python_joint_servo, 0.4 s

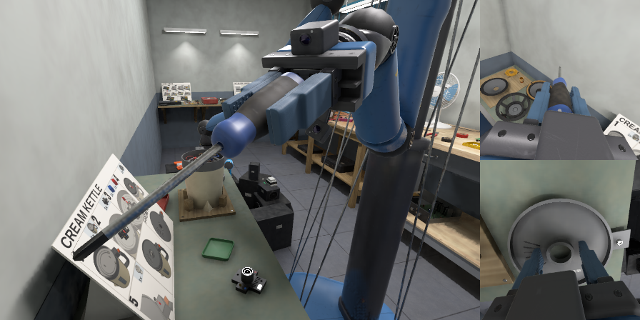R joints 21 25 40 0 -65 -30, 509 -380 23, 0 0 -100, 15 -99 0, 60. L joints 42 -4 134 0 -58 0, 444 542 470, 71 64 -31, 67 -74 0, 33. Torso joints 842. Base. Camera 480 739 507, -10 -93 -35, -99 11 1
right.servo_j([0.368, 0.434, 0.704, 0.001, -1.138, -0.516])
right.gripper.move(0.060)
left.servo_j([0.732, -0.075, 2.347, -0.001, -1.013, 0.006])
left.gripper.move(0.033)
torso.move(0.842)
base.move(0.000, 0.000, 0.000)

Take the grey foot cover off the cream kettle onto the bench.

right.servo_j([0.367, 0.387, 0.850, 0.001, -1.236, -0.515])
left.servo_j([0.732, -0.076, 2.348, 0.000, -1.011, 0.005])
left.gripper.move(0.000)
